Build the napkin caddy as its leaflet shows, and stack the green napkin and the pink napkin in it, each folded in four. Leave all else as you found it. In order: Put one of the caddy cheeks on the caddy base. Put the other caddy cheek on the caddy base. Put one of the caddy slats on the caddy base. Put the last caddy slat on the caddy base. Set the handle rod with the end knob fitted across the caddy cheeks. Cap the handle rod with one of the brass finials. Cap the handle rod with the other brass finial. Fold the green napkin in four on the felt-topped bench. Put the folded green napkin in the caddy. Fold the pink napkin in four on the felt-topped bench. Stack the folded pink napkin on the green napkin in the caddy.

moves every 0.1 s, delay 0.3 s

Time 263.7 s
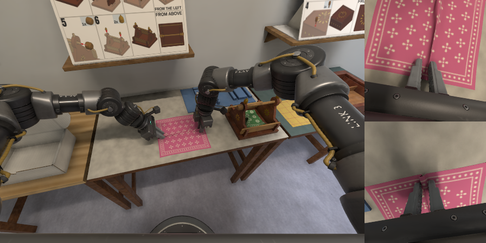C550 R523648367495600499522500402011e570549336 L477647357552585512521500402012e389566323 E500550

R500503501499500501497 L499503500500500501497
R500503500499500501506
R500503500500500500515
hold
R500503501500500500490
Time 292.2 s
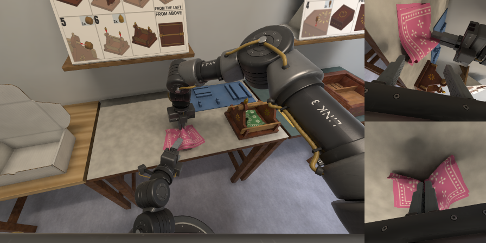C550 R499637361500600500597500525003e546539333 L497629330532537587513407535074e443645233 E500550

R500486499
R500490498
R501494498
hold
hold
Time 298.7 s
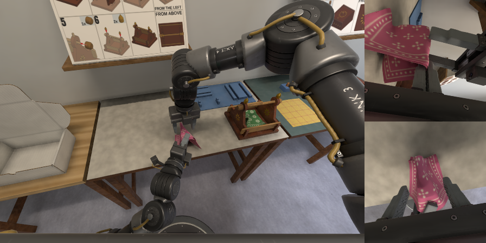C550 R502626350500600500597500524065e555529333 L506624342534509594503400508002e435646246 E500550

R499505498500500500495
R497508498
R497509498
R497509498e496503500
R498507498
R499504499
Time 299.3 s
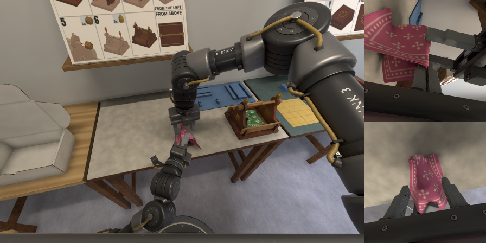C550 R502628349500600500597500524060e554530333 L506624342534509594503400508002e435646246 E500550

R500502499500500500503
R500500500
R500500500500500500490
hold
hold
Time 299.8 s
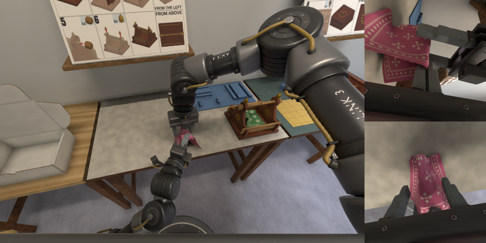C550 R501631349500600500597500524063e553532333 L506624342534509594503400508002e435646246 E500550

hold
R500499500500500500492
hold
R500500500500500500492
R500500500
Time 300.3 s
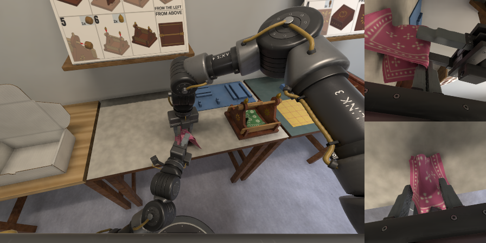C550 R501631349500600500597500524044e553532333 L506624342534509594503400508002e435646246 E500550

R500500500500500500492
hold
R500500500500500500490
R500500500500500500490
hold
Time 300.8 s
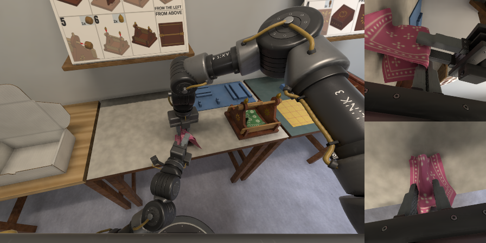C550 R501630349500600500597500524026e553532333 L506624342534509594503400508002e435646246 E500550

hold
R500500499500500500494
hold
hold
hold
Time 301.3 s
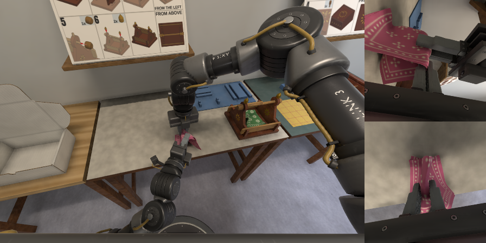C550 R501630349500600500597500524016e553532333 L506624342534509594503400508002e435646246 E500550

R500500500500500500497 L500500500500500500514
L500500500500500500507
R500500500500500500504
hold
R500499500500500500497 L500500499500500500504
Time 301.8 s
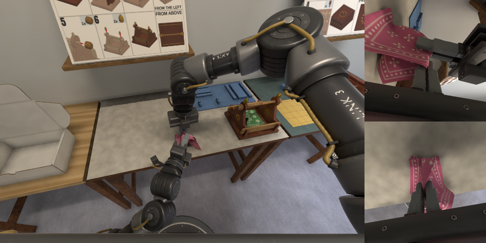C550 R501631349500600500597500524005e553532333 L506624342534509594503400508002e435646246 E500550

R500499500500500500497
hold
R500500500500500500504
hold
hold
